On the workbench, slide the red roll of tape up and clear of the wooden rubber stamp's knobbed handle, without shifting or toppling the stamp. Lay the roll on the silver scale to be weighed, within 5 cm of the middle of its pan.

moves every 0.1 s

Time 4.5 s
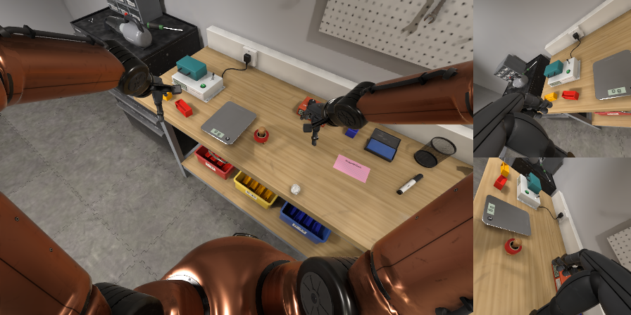C556 R554620352500600500487500599081t513490603i518589604m503590605r489590602e569524271 L448605362500600500513500401081t513510603i518411604m503411605r489410602e436525270

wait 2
Ri501500500r500491501
Rm501500500r500464495
Ri502500500m502500500r502446473
Rr502455456
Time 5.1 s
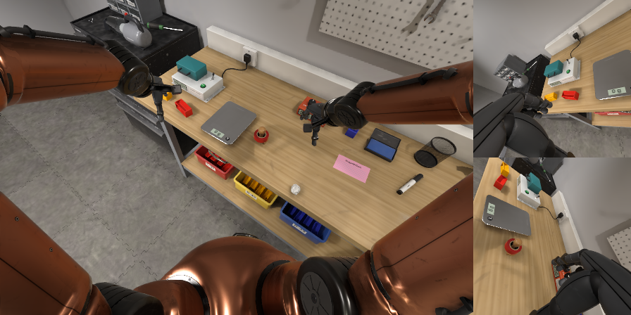C556 R554620352500600500487500599081t513490603i519589604m504590605r489556597e569524271 L448605362500600500513500401081t513510603i518411604m503411605r489410602e436525270

Rr502478459
Rr501496477
hold
Rt500501500i500499500m500499500r500500497
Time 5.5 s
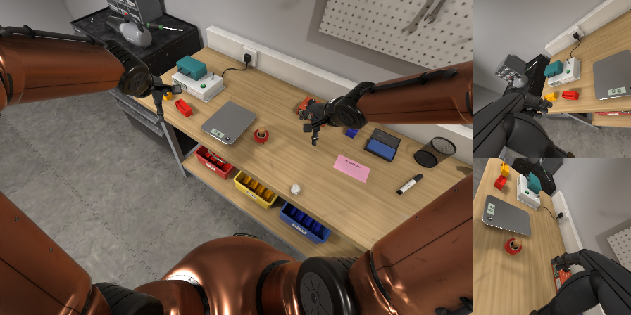C556 R554620352500600500487500599081t513489603i520589604m505590605r492534557e569524271 L448605362500600500513500401081t513510603i518411604m503411605r489410602e436525270

R499502504500501501500t500505501i500495501m500495500
R497506510500502503500
R495511520500504507500t500505501m500499500
R492517530501506510500t500502500m500498500
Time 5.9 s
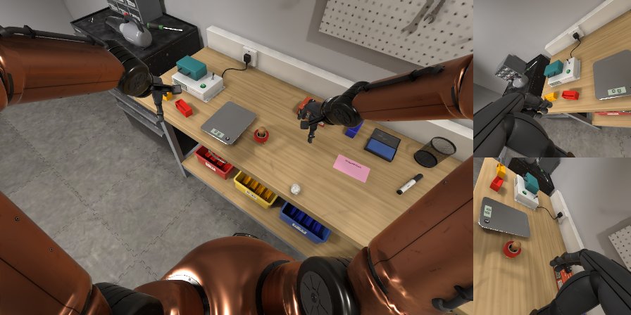C556 R553622356497600500489500599079t513494604i520585605m505585605r491534555e569526276 L448605362500600500513500401081t513510603i518411604m503411605r489410602e436525270

R490525538501508513500
R487530543501509515500
R487534544501510516500t500499500
R485537542501511516500
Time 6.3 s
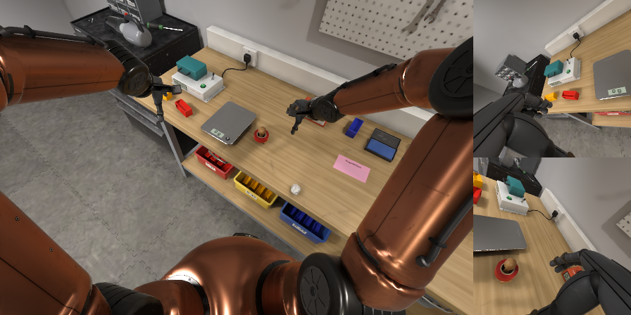C556 R546635375474596503504498600076t513495604i520584605m505584605r491534555e570537296 L448605362500600500513500401081t513510603i518411604m503411605r489410602e436525270

R484538535501510516500
R485538526501509514500
R488533516501507511500 L500499499
R490526508501505508500
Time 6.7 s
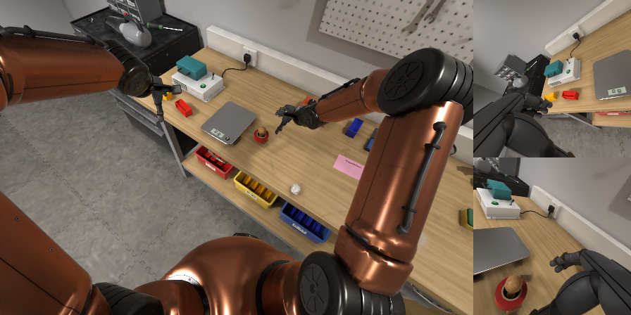C557 R539651387455589508518500598077t513494604i520584605m505584605r491534555e569553311 L448605362500600500513500401081t513510603i518411604m503411605r489410602e435525269

R494515502501503505500
R498506500
hold
hold
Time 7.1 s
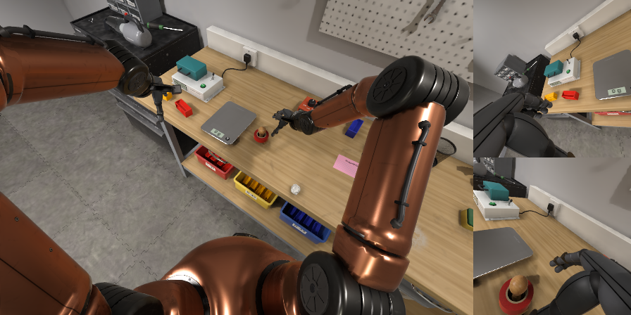C556 R537655388451587510520500598077t513494604i520584605m505584605r491534555e569556314 L448605362500600500513500401081t513510603i518411604m503411605r489410602e436525269

R499500500
R497504501500501500500
R495510503
R491517506
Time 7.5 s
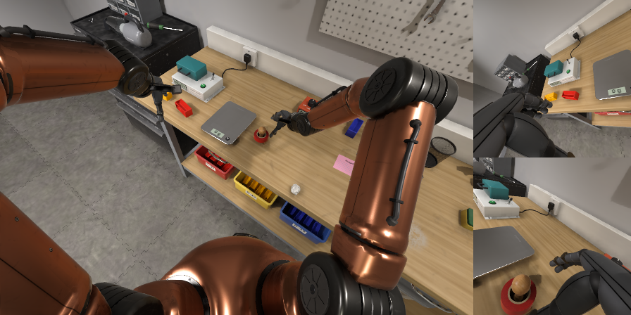C556 R536659390451587510521500598077t513494604i520584605m505584605r491534555e567558316 L448605362500600500513500401081t513510603i518411604m503411605r489410602e436525270

R488522507
R486524505
R487523504
R489520503
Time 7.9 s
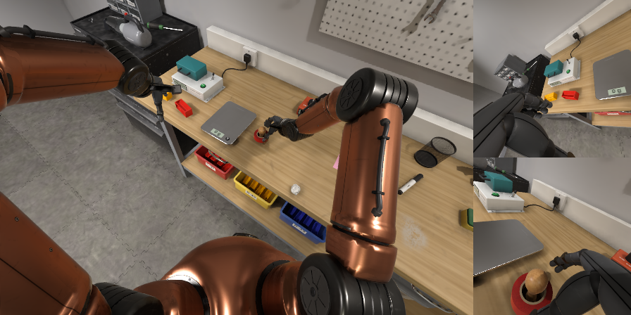C556 R530669392451587510521500598077t513494604i520584605m505584605r491534555e561566321 L448605362500600500513500401081t513510603i518411604m503411605r489410602e436525269

R490518502
R492513502
R494509501
R497505500
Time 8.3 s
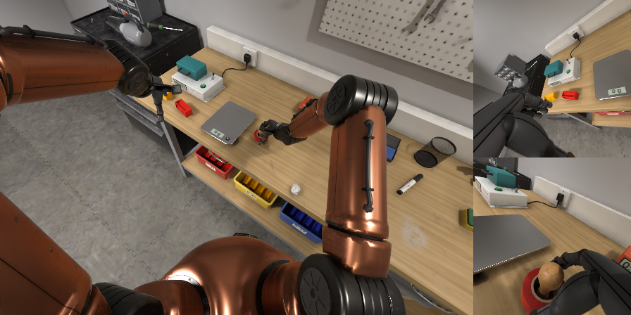C556 R527674393451587510521500598077t513494604i520584605m505584605r491534555e558571324 L448605362500600500513500401081t513510603i518411604m503411605r489410602e436525269

hold
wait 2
Rt500506500i500495500m500495500
hold
Rt500506500i500495500m500495500
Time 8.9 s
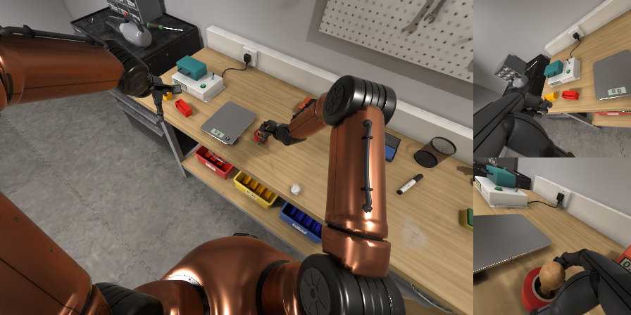C556 R527675393451587510521500598069t513499604i520580605m505581605r491534555e557571324 L448605362500600500513500401081t513510603i518411604m503411605r489410602e436525269

Rt500506500i500495500m500495500
Rt500506500i500495500m500495500
Rt500506500i500495500m500495500
Rt500506500i500495500m500495500
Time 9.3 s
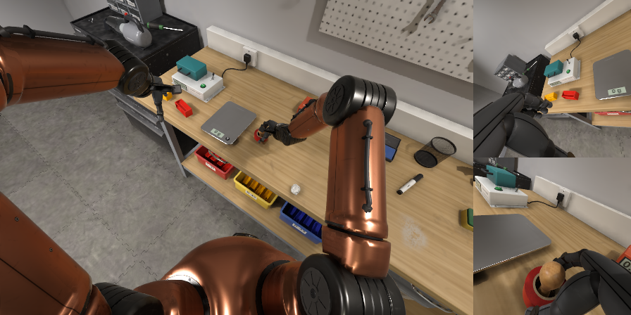C556 R527675393451587510521500598058t513504604i520575605m505576605r491534555e557571324 L448605362500600500513500401081t513510603i518411604m503411605r489410602e436525269

Rt500501500i500495500m501500500
Rt500512500i500495500m500495499r500500499
Rt501525498i499490500m500489499r500500498
Rt502535493i499485499m499484497r500500497
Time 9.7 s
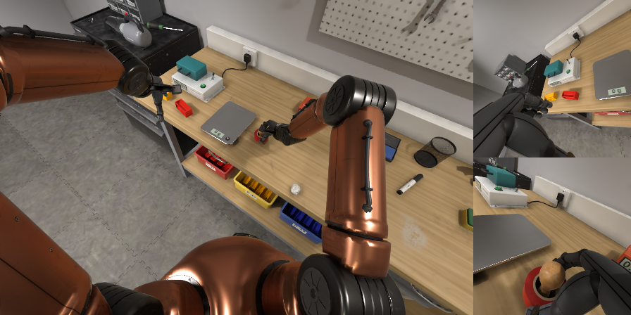C556 R527675393451587510521500598056t513505604i520573605m505575605r491534555e557571324 L448605362500600500513500401081t513510603i518411604m503411605r489410602e436525269

Rt502533493
Ri499483499m500483497r500500498
R500497499m500482497r500500498
R499494498i498483498r500500498
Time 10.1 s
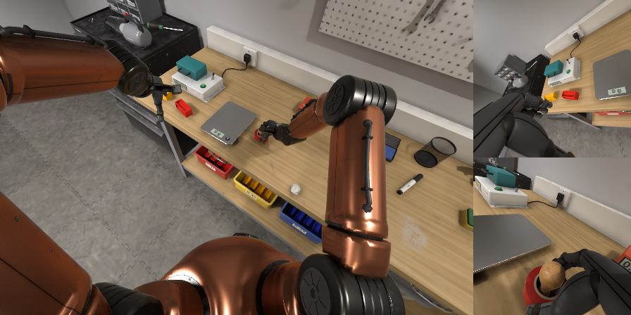C556 R527674392451587510521500598053t513508605i520573606m505575605r491534552e557571324 L448605362500600500513500401081t513510603i518411604m503411605r489410602e435525269

R499490498
R499486499t503532493r500500498
R499484499
R500482500e498487495
